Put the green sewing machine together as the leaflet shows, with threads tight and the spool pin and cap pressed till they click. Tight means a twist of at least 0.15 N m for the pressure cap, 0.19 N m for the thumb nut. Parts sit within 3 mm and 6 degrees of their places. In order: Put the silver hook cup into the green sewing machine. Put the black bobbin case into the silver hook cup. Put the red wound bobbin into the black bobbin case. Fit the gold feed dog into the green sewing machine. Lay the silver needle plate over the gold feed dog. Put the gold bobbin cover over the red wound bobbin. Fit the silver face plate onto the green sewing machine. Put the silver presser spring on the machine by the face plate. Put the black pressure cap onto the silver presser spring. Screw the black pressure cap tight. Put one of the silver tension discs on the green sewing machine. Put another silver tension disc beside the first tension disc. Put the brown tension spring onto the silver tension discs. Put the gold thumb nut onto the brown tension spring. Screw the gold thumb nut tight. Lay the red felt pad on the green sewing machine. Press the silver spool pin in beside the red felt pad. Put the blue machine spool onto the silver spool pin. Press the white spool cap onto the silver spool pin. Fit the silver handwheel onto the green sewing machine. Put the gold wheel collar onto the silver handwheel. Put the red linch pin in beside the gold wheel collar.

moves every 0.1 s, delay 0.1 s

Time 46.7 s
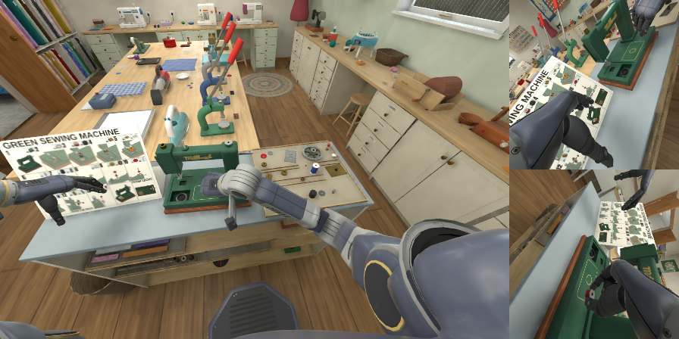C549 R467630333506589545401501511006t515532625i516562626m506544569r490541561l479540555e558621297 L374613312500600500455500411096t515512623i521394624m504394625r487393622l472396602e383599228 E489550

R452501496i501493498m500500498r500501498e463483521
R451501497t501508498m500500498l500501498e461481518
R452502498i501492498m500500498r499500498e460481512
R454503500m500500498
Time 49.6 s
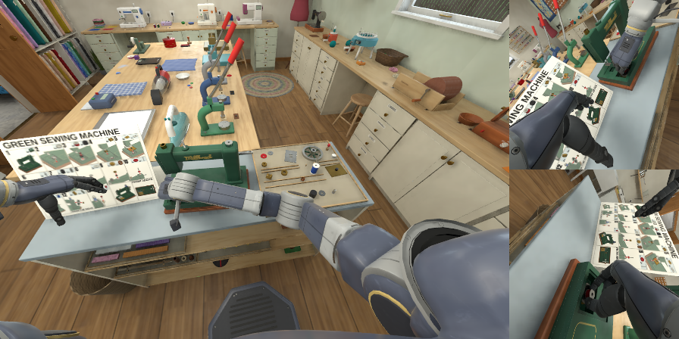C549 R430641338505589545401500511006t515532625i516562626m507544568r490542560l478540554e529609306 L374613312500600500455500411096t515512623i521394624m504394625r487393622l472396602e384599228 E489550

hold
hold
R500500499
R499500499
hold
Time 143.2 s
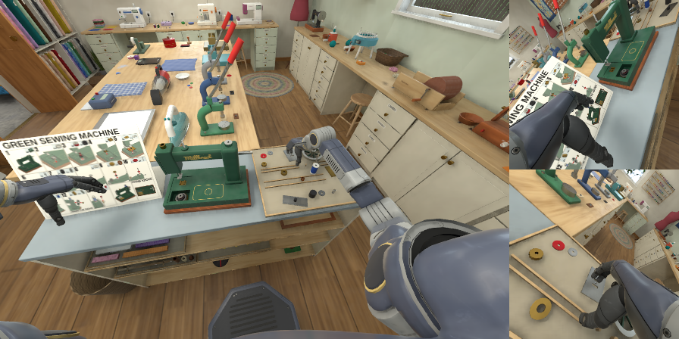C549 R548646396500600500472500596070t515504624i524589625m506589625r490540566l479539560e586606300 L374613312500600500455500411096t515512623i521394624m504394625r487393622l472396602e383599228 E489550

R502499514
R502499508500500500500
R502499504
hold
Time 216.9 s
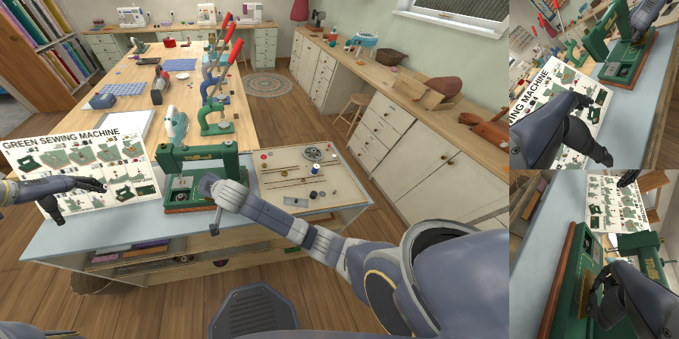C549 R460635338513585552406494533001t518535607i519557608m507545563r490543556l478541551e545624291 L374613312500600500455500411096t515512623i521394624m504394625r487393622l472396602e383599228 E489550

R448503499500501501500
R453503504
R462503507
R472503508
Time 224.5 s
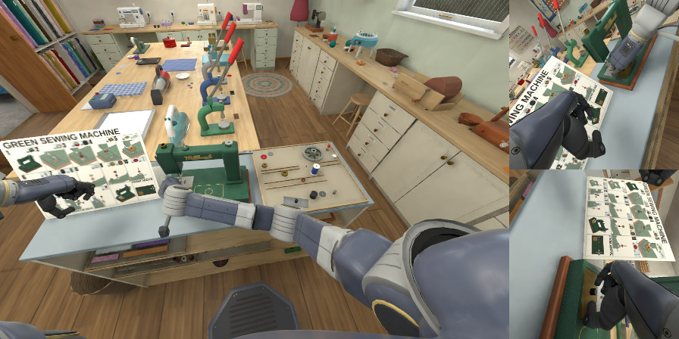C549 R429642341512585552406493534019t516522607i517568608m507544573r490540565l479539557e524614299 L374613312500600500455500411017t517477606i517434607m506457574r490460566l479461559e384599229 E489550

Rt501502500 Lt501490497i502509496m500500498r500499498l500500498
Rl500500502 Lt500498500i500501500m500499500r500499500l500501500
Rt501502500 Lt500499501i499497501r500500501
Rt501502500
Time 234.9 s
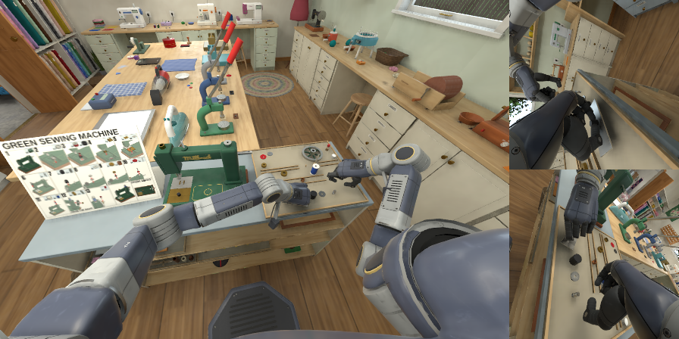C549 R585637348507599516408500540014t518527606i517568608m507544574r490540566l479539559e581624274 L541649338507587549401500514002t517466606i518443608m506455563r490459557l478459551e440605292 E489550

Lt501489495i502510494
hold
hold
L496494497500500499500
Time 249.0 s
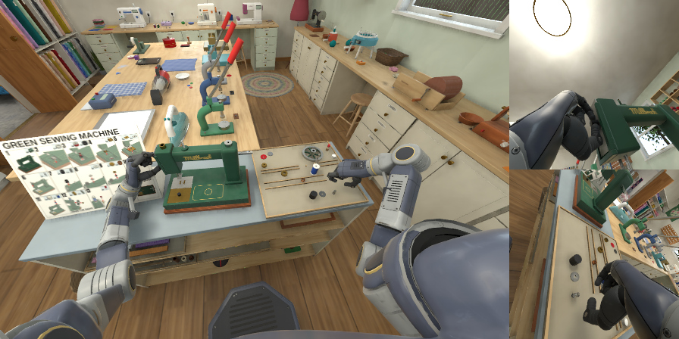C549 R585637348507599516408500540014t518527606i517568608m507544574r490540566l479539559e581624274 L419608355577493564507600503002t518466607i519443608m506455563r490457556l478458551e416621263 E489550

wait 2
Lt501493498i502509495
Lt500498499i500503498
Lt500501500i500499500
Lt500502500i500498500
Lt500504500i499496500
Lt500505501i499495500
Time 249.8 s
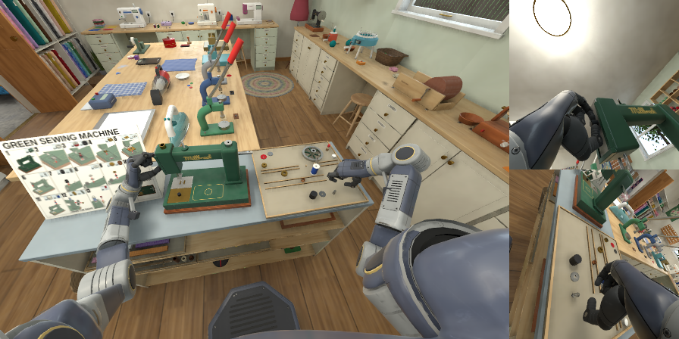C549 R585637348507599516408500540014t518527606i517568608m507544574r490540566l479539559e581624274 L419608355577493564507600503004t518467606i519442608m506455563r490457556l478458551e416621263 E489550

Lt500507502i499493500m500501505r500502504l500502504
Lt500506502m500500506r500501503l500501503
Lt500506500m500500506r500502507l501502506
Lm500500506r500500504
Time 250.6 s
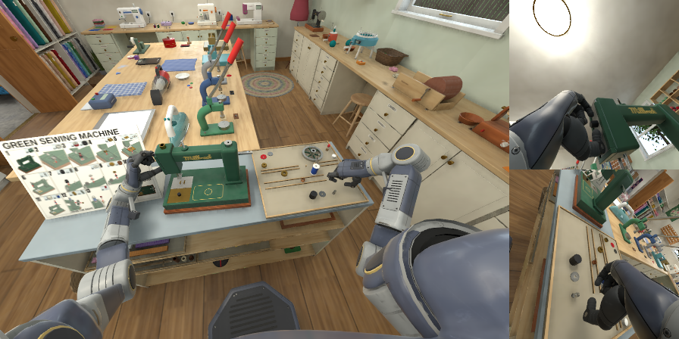C549 R585637348507599516408500540014t518527606i517568608m507544574r490540566l479539559e581624274 L419608356577493564507600503015t517475606i517434608m506457574r490459565l479461559e416621263 E489550

Lr500501501
L500500499r500501501
L497499498t501499500
L493499497r500500501
L487498495t500498500
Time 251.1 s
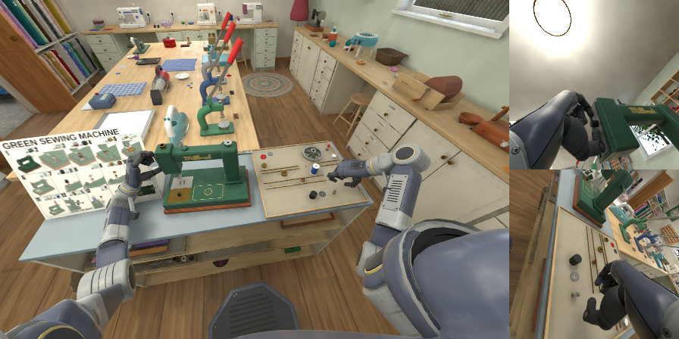C549 R585637348507599516408500540014t518527606i517568608m507544574r490540566l479539559e581624274 L417608355577493564507600503014t517474606i517434608m506457574r490460566l479461559e415621263 E489550

L481496493499500501500t500498500
L477492489497500503500
L474488485496500506500
R500503499 L472484480494500508500e481495485
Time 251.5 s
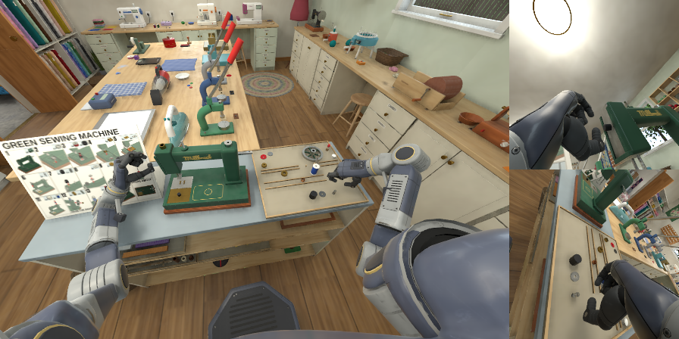C549 R585637348507599516408500540014t518527606i517568608m507544574r490540566l479539559e581624274 L410606352577498564503600500012t517472606i517434608m506457574r490460566l479461559e412619262 E489550

R500507499 L472480477493500509500e480495481
R500509499 L475478475491499510500
R501511499 L478477476490499511500
R502513499 L480477477490499511500
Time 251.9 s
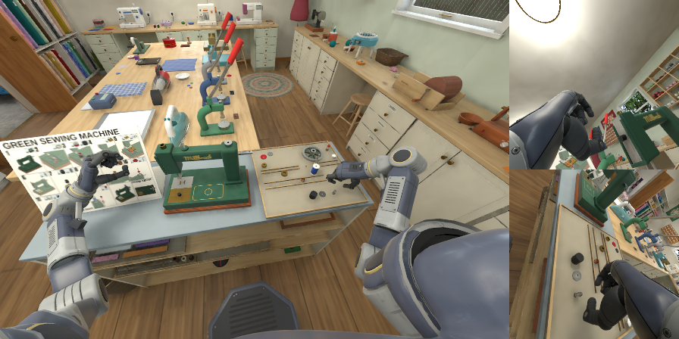C549 R585640349507599516408500540014t518527606i517568608m507544574r490540566l479539559e581625273 L398598342575517564489599487012t517472606i517434608m506457574r490460566l479461559e405618254 E489550

R501515499 L482478480491498510500
R500513499 L485482483493498509500
R500510499 L488485486494499507500
R500508499 L492489490496499505500
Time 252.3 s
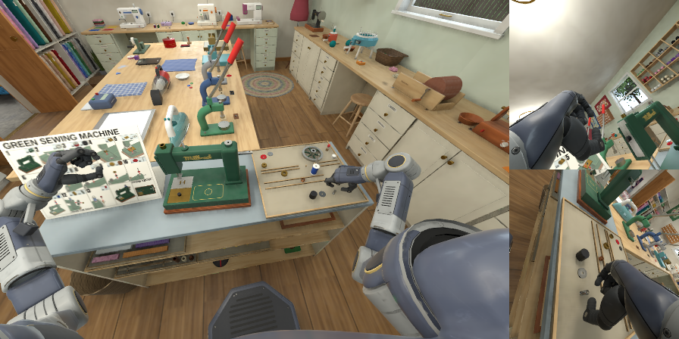C549 R585647349507599516408500540014t518527606i517568608m507544574r490540566l479539559e578627271 L389590334570537562474593473012t517472606i517434608m506457574r490460566l479461559e397614247 E489550

R500505499 L495493493497500504500
hold
L500498498
R501500500
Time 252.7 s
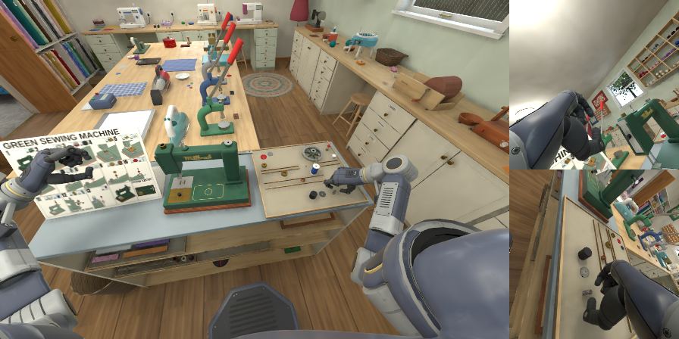C549 R585648349507599516408500540014t518527606i517568608m507544574r490540566l479539559e578627271 L388588332568541561471591471012t517472606i517434608m506457574r490460566l479461559e395613246 E489550

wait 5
R501500499
hold
hold
hold
R500503498
R500507498
R500508498
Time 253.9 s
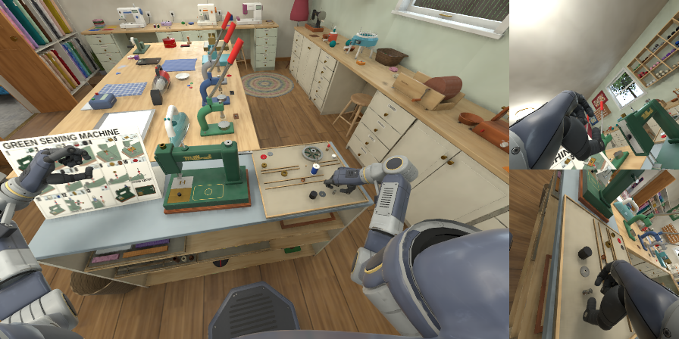C549 R586649349507599516408500540014t518527606i517568608m507544574r490540566l479539559e578627271 L388588332568541561471591471012t517472606i517434608m506457574r490460566l479461559e395613246 E489550

R499507499
R499505499
hold
hold
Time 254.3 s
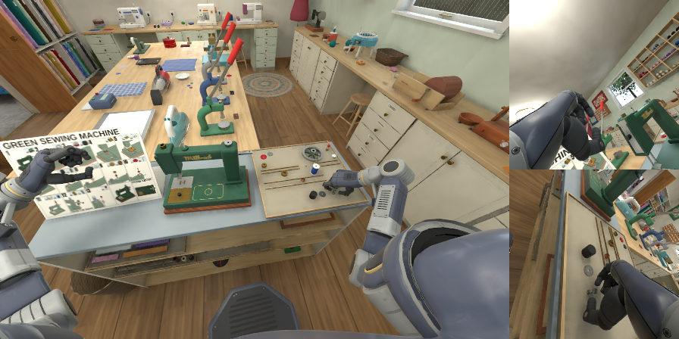C549 R585652348507599516408500540014t518527606i517568608m507544574r490540566l479539559e576628270 L388588332568541561471591471012t517472606i517434608m506457574r490460566l479461559e395613246 E489550

hold
Rt500504500i501495500
hold
Rt500504500i501495500
Ri501495500
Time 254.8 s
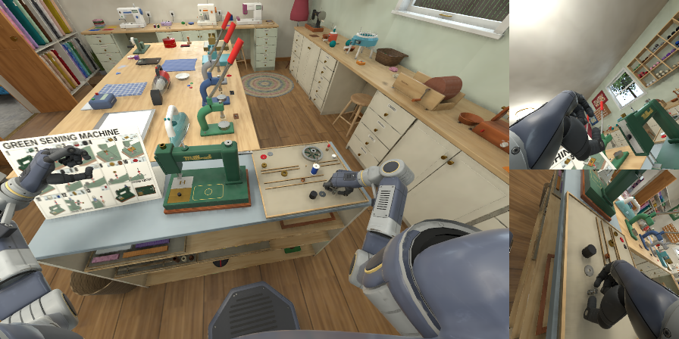C549 R585652348507599516408500540009t518530606i518564608m507544574r490540566l479539559e576628270 L388588332568541561471591471012t517472606i517434608m506457574r490460566l479461559e395613246 E489550

Rt500502500i500495500
Rt500502500i500495500
Rt500503500i500495500
Rt500503500i501495500
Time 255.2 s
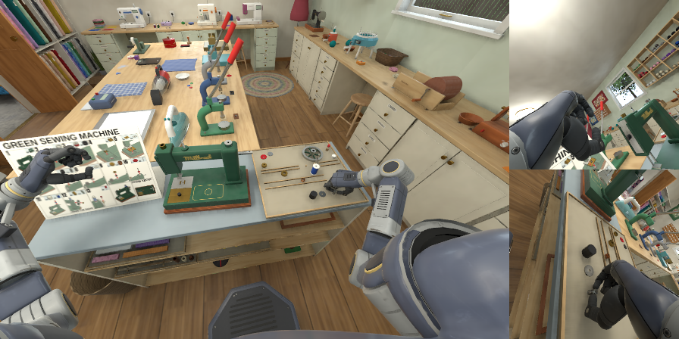C549 R585652348507599516408500540003t518533606i518558608m507544574r490540566l479539559e577628270 L388588332568541561471591471012t517472606i517434608m506457574r490460566l479461559e395613246 E489550

Rt500503500i501495500
Rt500500499i500498498
Rt500502498i500496497m500500497r500500497l500500498
Rl501500497
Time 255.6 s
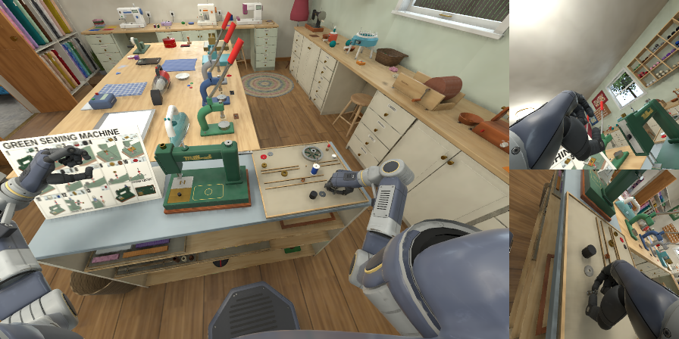C549 R585652348507599516408500540001t518534606i519556608m507544574r490540566l479539559e577628270 L388588332568541561471591471012t517472606i517434608m506457574r490460566l479461559e395613246 E489550

Rt501504499i501495498m500500497r500500497
Rt500503499m500500497r500500497l501501497
R501499499m500500497
Rm500500497r500500497l500500498
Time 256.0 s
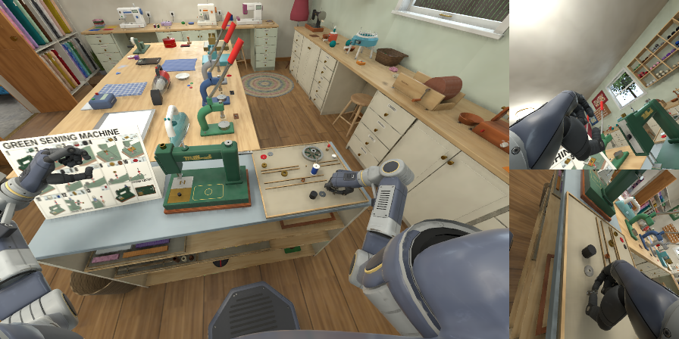C549 R585652348507599516408500540000t518535606i519555608m507544570r490540562l479540556e577628270 L388588332568541561471591471012t517472606i517434608m506457574r490460566l479461559e395613246 E489550

Rm500500497r500501497l500500498
R501498499
R502494498m500500497r500501498l500501498
R502488499
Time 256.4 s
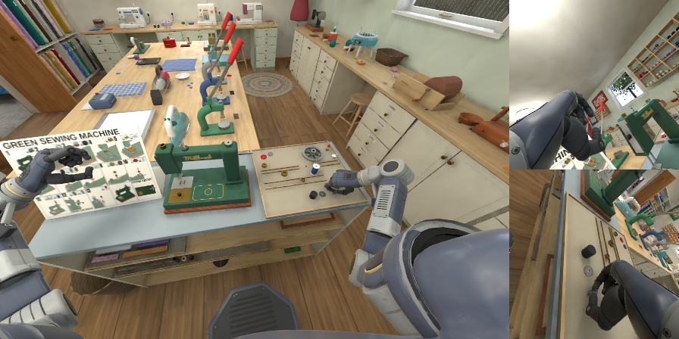C549 R585651348507599516408500540000t518535606i519556609m507544566r490541559l479540553e577628270 L388588332568541561471591471012t517472606i517434608m506457574r490460566l479461559e395613246 E489550

R501483500
R500485499i501495497r500501499l500501499
R500493499t501504499i501495497
hold
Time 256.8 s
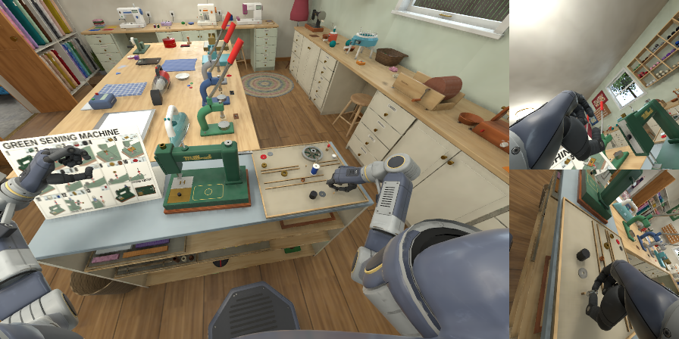C549 R585646348507598516408500540000t518535606i519555608m507544565r490542558l478541552e578627271 L388588332568541561471591471012t517472606i517434608m506457574r490460566l479461559e395613246 E489550

hold
hold
hold
R498493499
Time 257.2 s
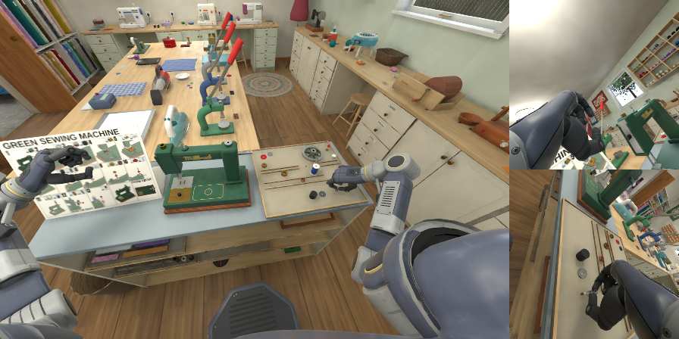C549 R585646349507599516408500540000t518535606i519555608m507544565r490542557l478541552e578627271 L388588332568541561471591471012t517472606i517434608m506457574r490460566l479461559e395613246 E489550

R494486498
R490478497
R487472496
R483464495
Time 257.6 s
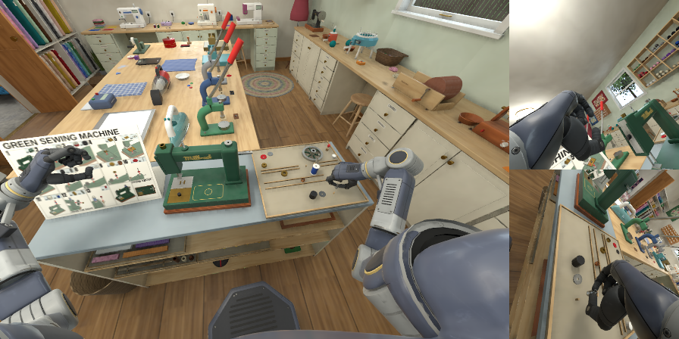C549 R581637348507598516408500540000t518535606i519555608m507544565r490542557l478541552e579626273 L388588332568541561471591471012t517472606i517434608m506457574r490460566l479461559e395613246 E489550

R478459495e513491509
R471459495500499500500e520488506
R466463494e523486506
R460469494500498501500e523484507
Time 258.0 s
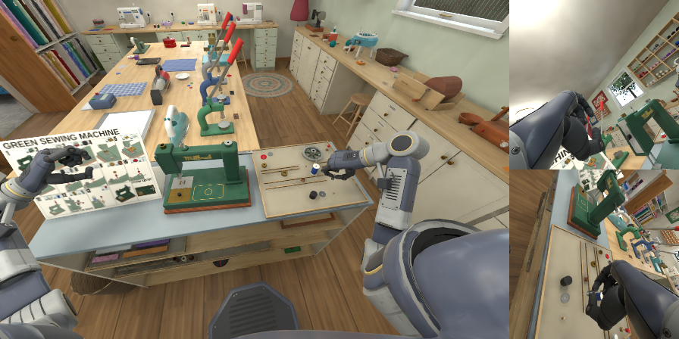C549 R569619346508598516408501539000t518535606i519555608m507544565r490542557l478541552e586621276 L388588332568541561471591471012t517472606i517434608m506457574r490460566l479461559e395613246 E489550

R455474495500497501500e522482509
R454474494e523477513
R454473493500498501500e518476520
R454473494500497501500e506478528
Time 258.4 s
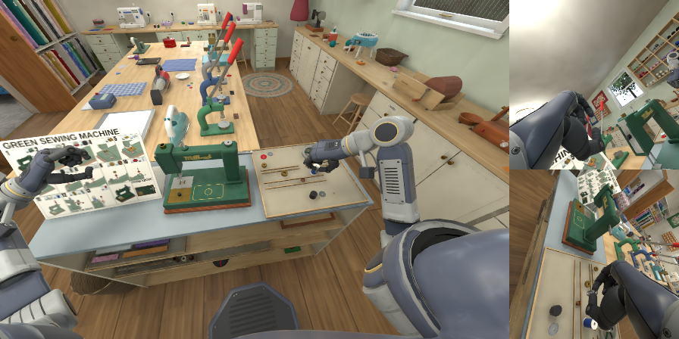C549 R551609344507598516407501537000t518535606i519555608m507544565r490542557l478541552e594614280 L388588332568541561471591471012t517472606i517434608m506457574r490460566l479461559e395613246 E489550

R454474495500497501500e496480534
R453474495500497501500e491479537
R453473494
R452472494500498501500
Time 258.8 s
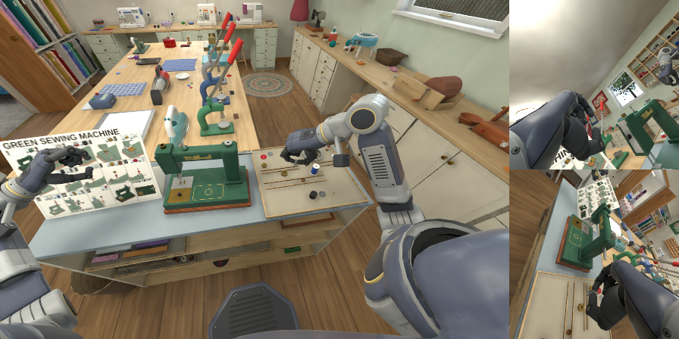C549 R530598342506599516405501533000t518535606i519555608m507544565r490542557l478541552e594604294 L388588332568541561471591471012t517472606i517434608m506457574r490460566l479461559e395613246 E489550

R452472493500497501500
R452475494
R451479495501498500500
R451483497501496500500e469475528
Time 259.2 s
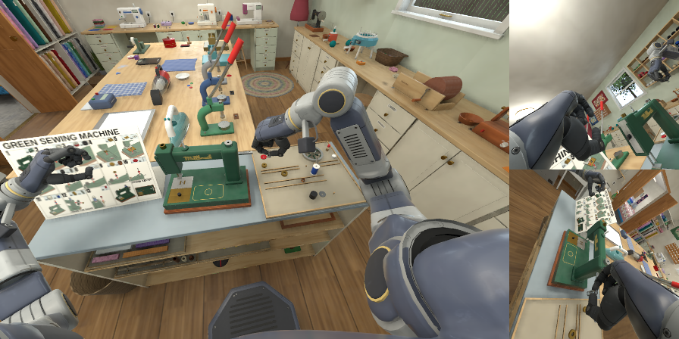C549 R506585340506598516404501529000t518535606i519555608m507544565r490542557l478541552e581590315 L388588332568541561471591471012t517472606i517434608m506457574r490460566l479461559e396613246 E489550

R451487499500495501500e467478523
R451491501500495501500e464482519
R450493502501495501500e462484516
R450493504501496501500e462483513
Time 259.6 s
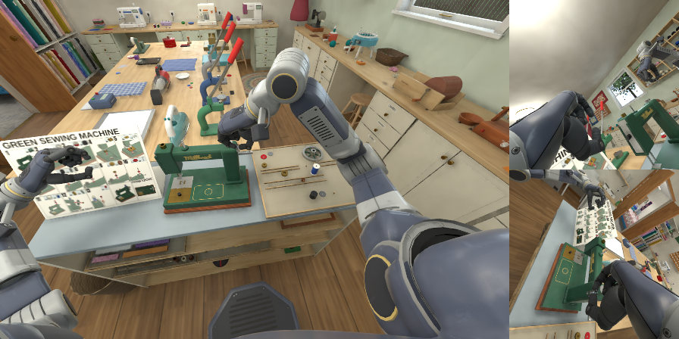C549 R484581340504598517402501522000t518535606i519555608m507544565r490542557l478541552e565580324 L388588332568541561471591471012t517472606i517434608m506457574r490460566l479461559e396613246 E489550

R451492505500496501500
R452492505500495501500
R452493505501495501500
R450496507501495501500
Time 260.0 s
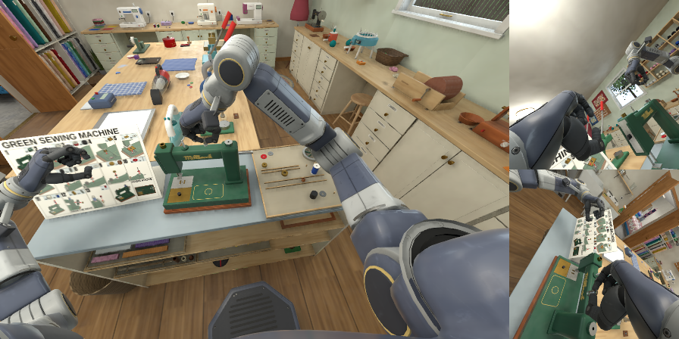C549 R464578342503599516401500516000t518535606i519555608m507544565r490542557l478541552e552574327 L388588332568541561471591471012t517472606i517434608m506457574r490460566l479461559e396613246 E489550

R450500511501495500500
R452507516501496500500
R455511519501496501500
R460512520501496501500
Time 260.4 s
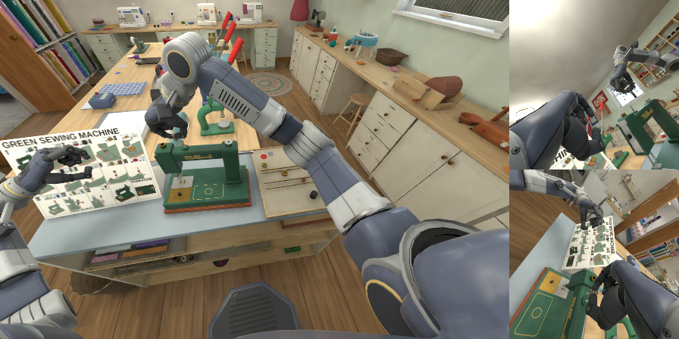C549 R439580349502599517400501508000t518534606i519555608m507544565r490542557l478541552e529567325 L388588332568541561471591471012t517472606i517434608m506457574r490460566l479461559e396613246 E489550

R467512518501497501500
R477513513501498501500 L502499499
R486513509
R493511505
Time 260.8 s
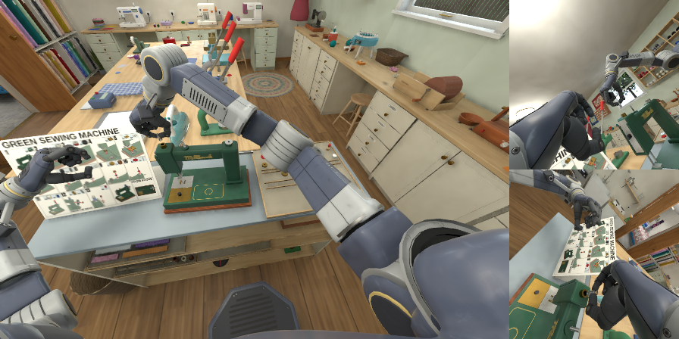C549 R428584355502599517400501505000t518535606i519555608m507544565r490542557l478541552e520565322 L388588332568541561471591471012t517472606i517434608m506457574r490460566l479461559e396613246 E489550

R498508502
R500504501
R501501500
hold
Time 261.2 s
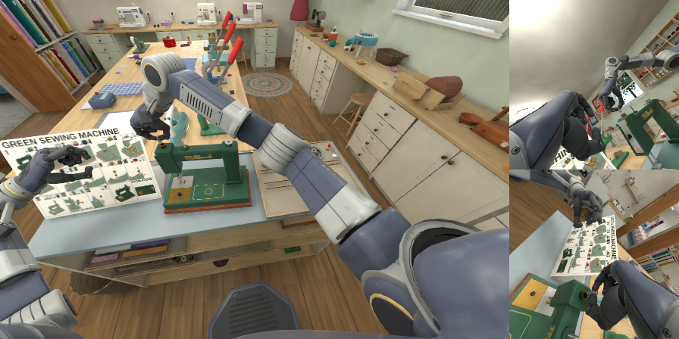C549 R426587356501598517400501505000t518534606i519555608m507544565r490542557l478541552e517566321 L388588332568541561471591471012t517472606i517434608m506457574r490460566l479461559e396613246 E489550

hold
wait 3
R503499498
hold
hold
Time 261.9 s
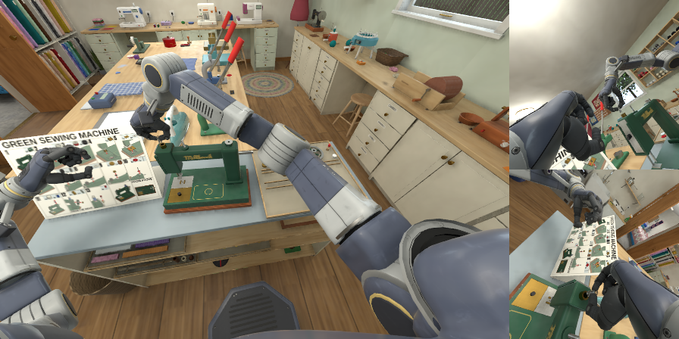C549 R426587356501598518400500505000t518534606i519555608m507544565r490542557l478541552e518566321 L388588332568541561471591471012t517472606i517434608m506457574r490460566l479461559e396613246 E489550

R502499499
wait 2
R502500499
R503502499
R503503499
R502503499
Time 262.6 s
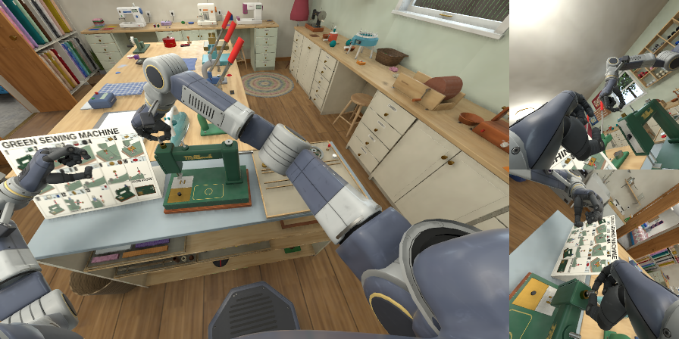C549 R427588356501598518400500505000t518534606i519555608m507544565r490542557l478541552e518567321 L388588332568541561471591471012t517472606i517434608m506457574r490460566l479461559e396613246 E489550

hold
hold
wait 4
R502500498
R502502498
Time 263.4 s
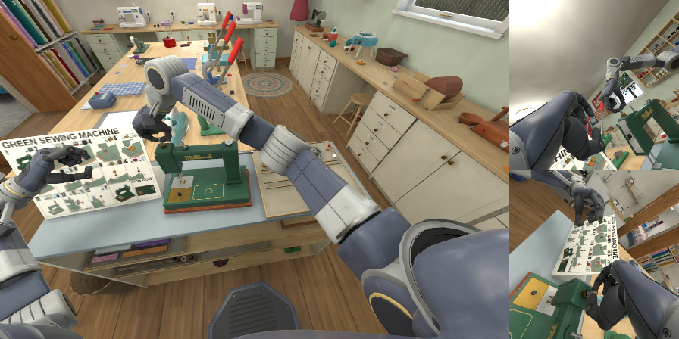C549 R427589356501598518400500505000t518534606i519555608m507544565r490542557l478541552e519567321 L388588332568541561471591471012t517472606i517434608m506457574r490460566l479461559e396613246 E489550

R502504499
R502504499
R502505499
hold
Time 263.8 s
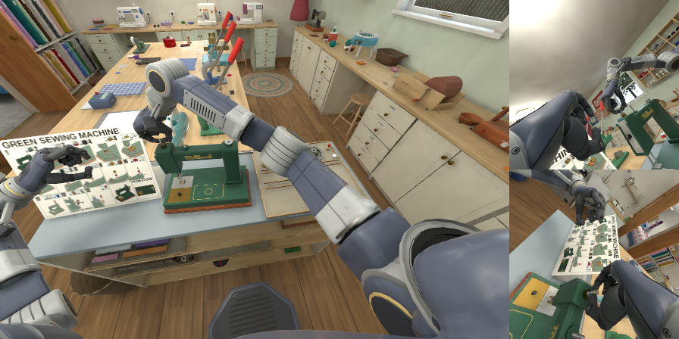C549 R427590356501598518400500505000t518535606i519555608m507544565r490542557l478541552e519568321 L388588332568541561471591471012t517472606i517434608m506457574r490460566l479461559e396613246 E489550

hold
hold
hold
hold
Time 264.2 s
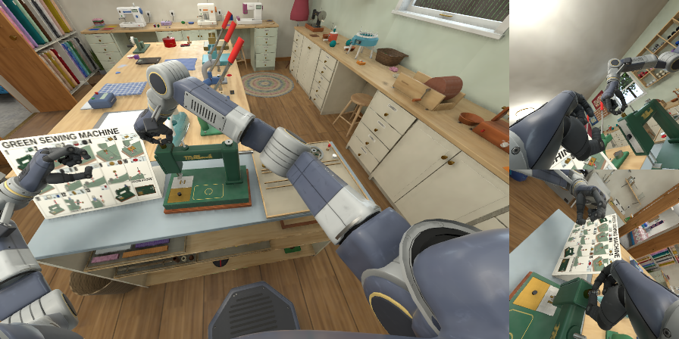C549 R427591356501598517400500505000t518535606i519555608m507544565r490542557l478541552e519569321 L388588332568541561471591471012t517472606i517434608m506457574r490460566l479461559e396613246 E489550

hold
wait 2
R503499499503499502500
R503499499507499503500
R503500499508500504500
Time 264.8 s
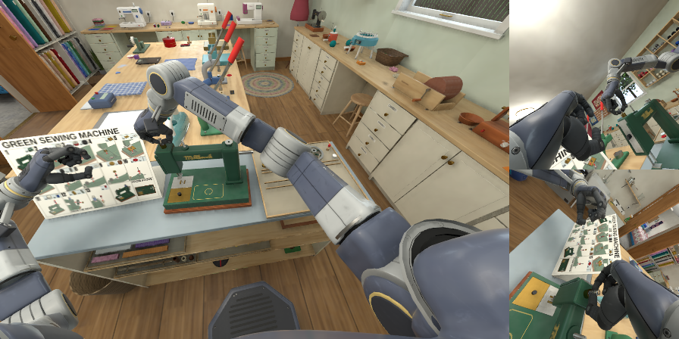C549 R427591356499598521400499504000t518535606i519555608m507544565r490542557l478541552e521570322 L388588332568541561471591471012t517472606i517434608m506457574r490460566l479461559e396613246 E489550

R502499498507500504500
R502499498504500502500
hold
R501499499
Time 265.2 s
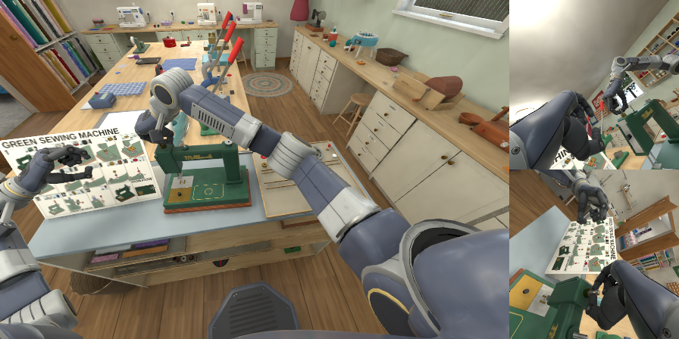C549 R427591356496596529400494504000t518535606i519555608m507544565r490542557l478541552e523573322 L388588332568541561471591471012t517472606i517434608m506457574r490460566l479461559e396613246 E489550

hold
Rt501505498i501496499
R502500499
hold
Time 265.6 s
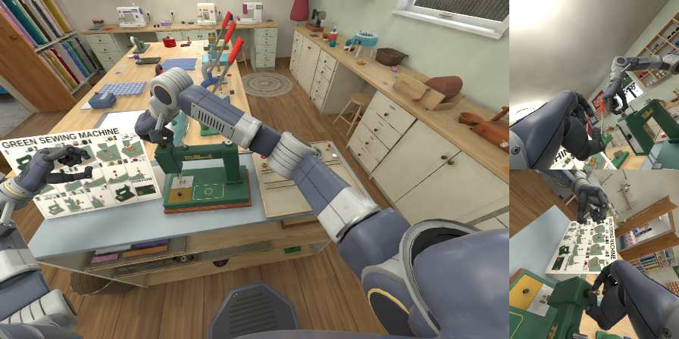C549 R427591356496596529400495504000t518535607i519555609m507544565r490542557l478541552e523573322 L388588332568541561471591471012t517472606i517434608m506457574r490460566l479461559e396613246 E489550

R501501499
hold
hold
R502500499
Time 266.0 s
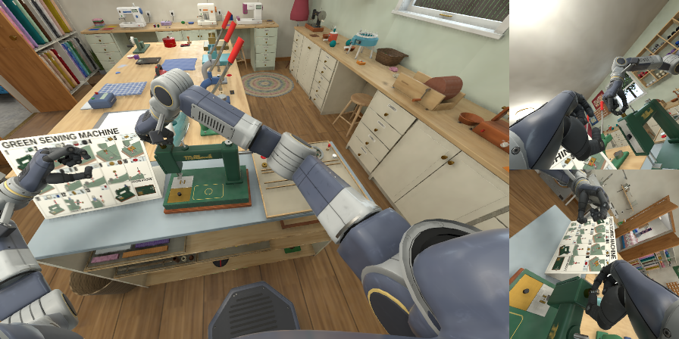C549 R427592356496596528400494504000t519535607i519555609m507544565r490542557l478541552e523573322 L388588332568541561471591471012t517472606i517434608m506457574r490460566l479461559e396613246 E489550

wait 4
Rt500503498i500497498
Rt500501499i500499499
R502499498t500499500i500501500
Rt500498500i500502500
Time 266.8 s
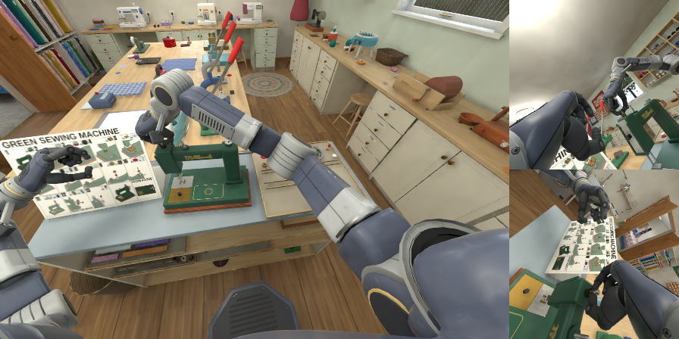C549 R427592356496596528400495504000t518535606i519555609m507544565r490542557l478541552e524573322 L388588332568541561471591471012t517472606i517434608m506457574r490460566l479461559e396613246 E489550

Rt500496501i500504500
Rt500496500i500504500
Rt500498500i500505500m500500501r500500501l500499501
Rt500502500i499503500m500499505r500500503l501498503
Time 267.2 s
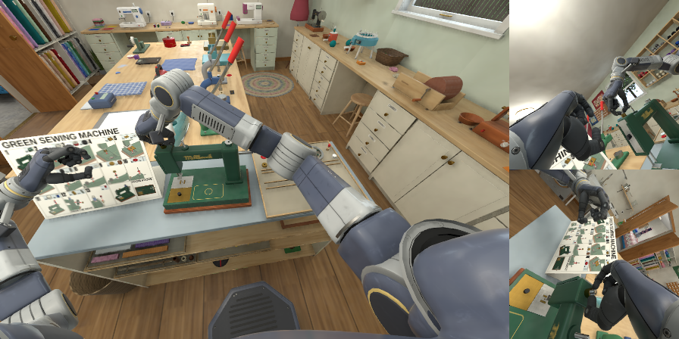C549 R427592356496596528400495504006t518531607i519559609m507544565r490542557l478541552e524573322 L388588332568541561471591471012t517472606i517434608m506457574r490460566l479461559e396613246 E489550

Rm500500506r500499504l501498506
Ri499500499m499500506
Rt499501499m499500505r500500502
Rr500500502l500500502
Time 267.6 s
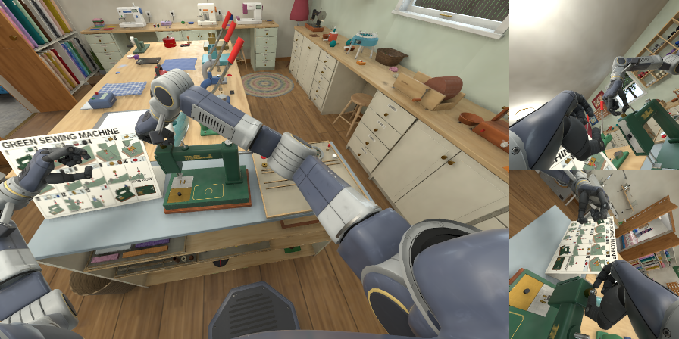C549 R427592356496596528400495504004t518533607i518561608m506544572r490541562l479539557e524573322 L388588332568541561471591471012t517472606i517434608m506457574r490460566l479461559e396613246 E489550

Rm500500502r500500502l500500502
Rr500500502
Rr500500502
hold
Rr500499501
Rt500496500i499503500r500499501
R502496499
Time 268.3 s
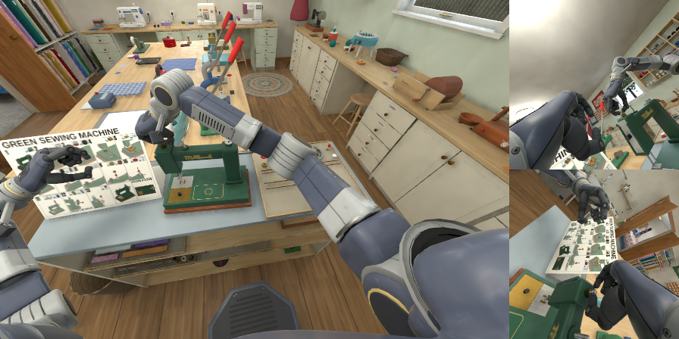C549 R427592356496596528400495504005t517533606i518562608m506543574r490541565l479539559e524573322 L388588332568541561471591471012t517472606i517434608m506457574r490460566l479461559e396613246 E489550

R502492499
R503486498i500501500
R506482496e502489502
R515481491499500499500
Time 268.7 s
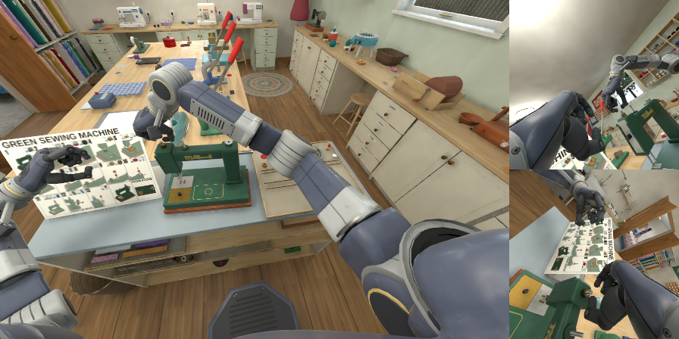C549 R428587356496596528400494504009t517530606i518564608m506544574r490540566l479539559e523572323 L388588332568541561471591471012t517472606i517434608m506457574r490460566l479461559e396613246 E489550

R526483486497500498500
R536484481496500498500
R542484479495500497500
R546487481495500497500
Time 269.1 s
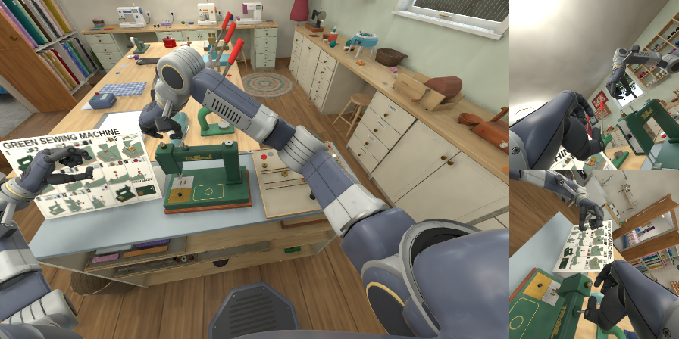C549 R442580348499597524400498504010t517529606i518565608m506544574r490540566l479539559e533571326 L388588332568541561471591471012t517472606i517434608m506457574r490460566l479461559e396613246 E489550

R549493484496499498500e533506505
R551501489496499498500e538512503
R552507492496499499500e538518499
R553510494497498500500e539521496
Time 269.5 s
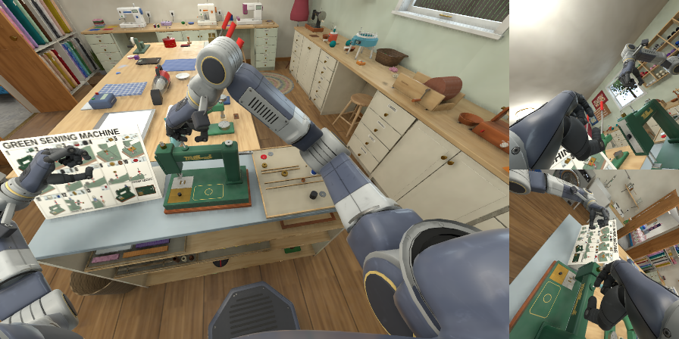C549 R460579343500598519400500504010t517529606i518565608m506544574r490540566l479539559e545574327 L388588332568541561471591471012t517472606i517434608m506457574r490460566l479461559e396613246 E489550

R554510494497498500500e539520493
R554509494497498499500
R552507494497498499500
R551507494497498499500
